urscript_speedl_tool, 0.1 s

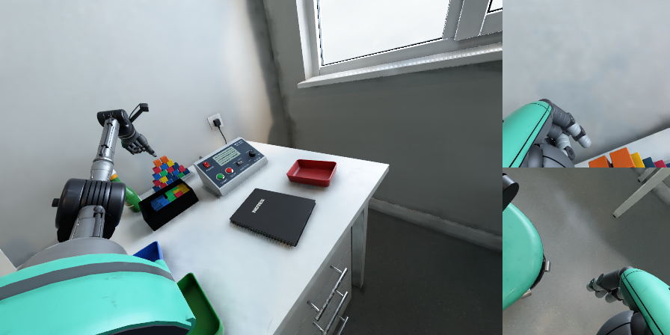R 131 597 -445, -24 94 -23, 67 33 66, 96, tips 15 -12 123, 21 106 124, 4 106 125, -13 107 122, -28 104 102. L -505 191 680, 10 97 24, 73 9 -67, 21, tips 15 -22 124, 15 -72 125, 6 -43 74, -10 -40 66, -21 -39 59. Base. Head 48 15. Camera 1112, -14 48 86, 96 28 0

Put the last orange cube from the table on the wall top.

speedl(in_tool([0.000, 0.000, 0.000, 0.00, 0.00, 0.00]), a=5) # right
rq_move(0) # right
set_thumb([0.000, 0.000, 0.000]) # right
set_index([0.000, 0.000, 0.000]) # right
set_middle([0.000, 0.000, 0.000]) # right
set_ring([0.000, 0.000, 0.000]) # right
set_little([0.000, 0.000, 0.000]) # right
speedl(in_tool([0.011, 0.009, -0.035, 0.12, 0.01, 0.03]), a=5) # left
rq_move(197) # left
set_thumb([0.001, 0.031, 0.000]) # left
set_index([0.001, -0.031, 0.000]) # left
set_middle([0.000, 0.000, 0.000]) # left
set_ring([0.000, 0.000, 0.000]) # left
set_little([0.000, 0.000, 0.000]) # left
set_base([0.000, 0.000, 0.00])
set_head([0.00, 0.00])
